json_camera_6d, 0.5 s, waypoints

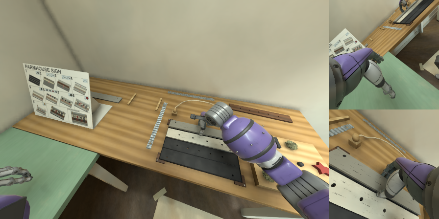R 195 101 588, -3 77 64, 27 -61 75, 46, tips 15 12 124, 24 73 126, 7 73 125, -10 42 56. L -458 248 306, 0 69 73, -50 63 -59, 96, tips 15 12 123, 21 -106 124, 4 -106 125, -13 -107 122. Base. Head 0 47. Camera 501, 0 -68 -73
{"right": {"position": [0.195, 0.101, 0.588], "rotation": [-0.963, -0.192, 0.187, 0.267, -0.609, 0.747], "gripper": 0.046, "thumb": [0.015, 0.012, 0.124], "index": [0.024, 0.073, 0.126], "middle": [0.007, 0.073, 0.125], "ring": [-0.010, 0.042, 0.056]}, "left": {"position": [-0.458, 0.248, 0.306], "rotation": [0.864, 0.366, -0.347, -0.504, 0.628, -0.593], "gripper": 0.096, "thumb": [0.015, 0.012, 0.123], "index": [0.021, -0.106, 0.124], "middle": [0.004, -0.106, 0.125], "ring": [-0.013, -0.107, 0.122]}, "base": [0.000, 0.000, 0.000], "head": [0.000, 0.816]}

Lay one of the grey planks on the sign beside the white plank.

{"right": {"position": [0.194, 0.102, 0.588], "rotation": [-0.963, -0.192, 0.186, 0.266, -0.606, 0.749], "gripper": 0.054, "thumb": [0.015, 0.007, 0.125], "index": [0.024, 0.078, 0.126], "middle": [0.007, 0.076, 0.125], "ring": [-0.010, 0.041, 0.056]}, "left": {"position": [-0.458, 0.248, 0.306], "rotation": [0.864, 0.366, -0.347, -0.504, 0.628, -0.593], "gripper": 0.096, "thumb": [0.015, 0.012, 0.123], "index": [0.021, -0.106, 0.124], "middle": [0.004, -0.106, 0.125], "ring": [-0.013, -0.107, 0.122]}, "base": [0.000, 0.000, 0.000], "head": [0.000, 0.817]}
